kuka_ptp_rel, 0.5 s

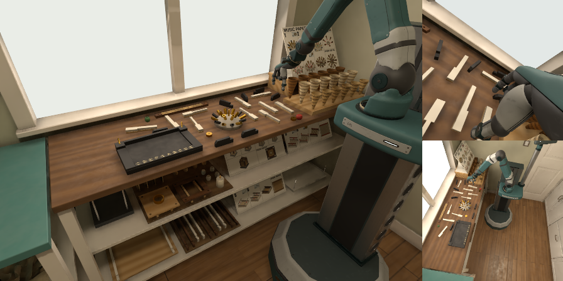R joints 97 23 124 -2 7, 18 -503 147, 7 1 -100, -21 -98 -2, 51, tips 15 2 124, 15 91 125, 6 44 74. Torso joints 648. Base. Camera 903 365 574, -42 -73 -54, -87 50 0

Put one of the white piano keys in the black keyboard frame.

PTP_REL {A1 -0.30, A2 12.46, A3 -0.61, A4 -11.82, A5 0.04}
GRIP(45.9)
SET_thumb({thumb_x 0.1, thumb_y -1.3, thumb_z -0.2})
SET_index({index_x -0.1, index_y 2.4, index_z -0.1})
